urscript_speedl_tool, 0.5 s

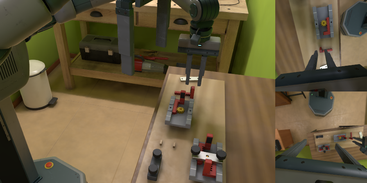R 16 257 488, 0 100 0, 52 0 85, 128. L 196 516 770, 0 100 0, -97 0 23, 30. Base. Camera 608, 0 59 81, 100 1 0

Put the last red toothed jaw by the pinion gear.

speedl(in_tool([0.000, 0.000, 0.000, 0.00, 0.00, 0.00]), a=5) # right
rq_move(0) # right
speedl(in_tool([-0.002, -0.001, 0.006, 0.00, 0.00, -0.02]), a=5) # left
rq_move(196) # left
set_base([0.000, 0.000, 0.000])
